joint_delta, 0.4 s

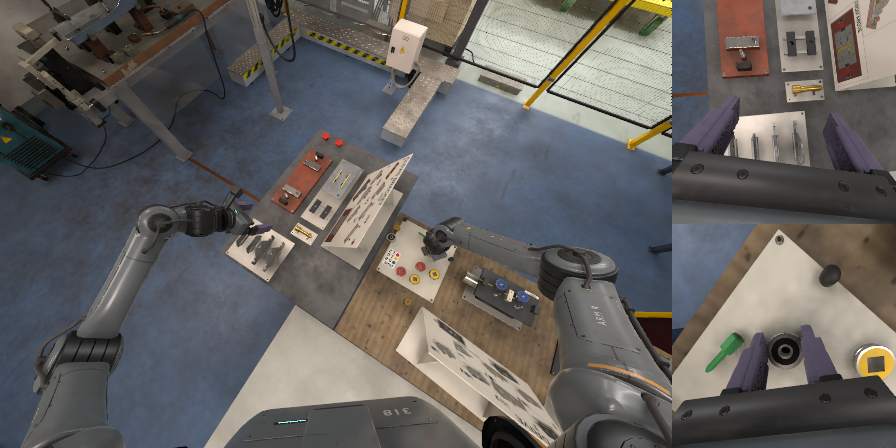R joints 51 44 -102 70 -47 -33 11, 419 -426 17, 8 -34 -94, -97 -24 0, 38. L joints 24 45 -27 99 -66 -25 -127, 524 229 249, 37 -41 -84, -77 -64 -3, 94. Torso joints 681. Camera 216 -4 930, 36 -3 -93, -8 -100 0

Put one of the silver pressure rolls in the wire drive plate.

R534561520590427500590462 L499500500500501500499500
